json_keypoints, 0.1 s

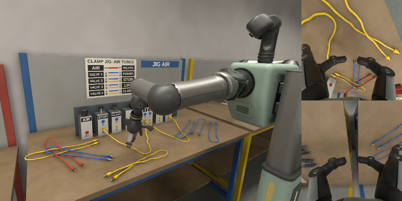R 433 -464 186, 9 0 -100, 0 100 0, 24, tips 0 -22 129, 23 100 132, 0 20 130, -23 99 132. L 380 519 88, 18 6 -98, -68 73 -8, 23, tips 0 22 129, 23 -100 132, 0 -20 130, -23 -102 129. Base. Camera -342 900 527, 80 -55 -25, -55 -83 4
{"right": {"points": [422.2, -464.2, 305.4, 433.0, -486.7, 185.9, 432.8, -442.3, 185.8], "thumb": [0.0, -21.8, 128.7], "index": [23.0, 99.7, 131.8], "middle": [0.0, 20.3, 130.5], "ring": [-23.0, 99.4, 132.0]}, "left": {"points": [359.2, 511.5, 206.3, 365.6, 534.8, 86.8, 395.2, 503.2, 90.1], "thumb": [0.0, 21.5, 128.6], "index": [23.0, -99.7, 131.9], "middle": [0.0, -19.6, 130.5], "ring": [-23.0, -102.4, 128.8]}, "base": [0.0, 0.0, 0.000]}

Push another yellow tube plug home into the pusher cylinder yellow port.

{"right": {"points": [421.9, -464.2, 305.5, 432.7, -486.6, 186.0, 432.6, -442.2, 185.9], "thumb": [0.0, -22.0, 128.5], "index": [23.0, 103.2, 128.4], "middle": [0.0, 20.2, 130.6], "ring": [-23.0, 102.9, 127.9]}, "left": {"points": [338.8, 561.3, 204.0, 342.1, 589.0, 85.3, 376.6, 562.0, 88.1], "thumb": [0.0, 21.7, 128.7], "index": [23.0, -102.4, 128.9], "middle": [0.0, -20.4, 130.4], "ring": [-23.0, -102.4, 128.7]}}
